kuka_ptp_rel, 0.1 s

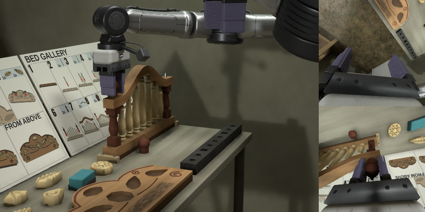R joints 86 53 -81 71 86 -95 -125, 610 -443 184, 0 0 -100, 61 79 1, 30. L joints 96 2 -65 89 96 -115 90, 442 -77 365, 0 0 -100, 0 -100 0, 94. Torso joints 335. Base. Camera 729 793 419, -18 -96 -22, -98 19 -1

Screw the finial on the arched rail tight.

R: PTP_REL {A1 -0.49, A2 0.13, A3 0.76, A4 0.41, A5 -0.50, A6 -0.15, A7 12.02}
R: GRIP(0.0)
L: PTP_REL {A1 -0.03, A2 0.02, A3 0.00, A4 0.09, A5 0.03, A6 0.00, A7 0.08}
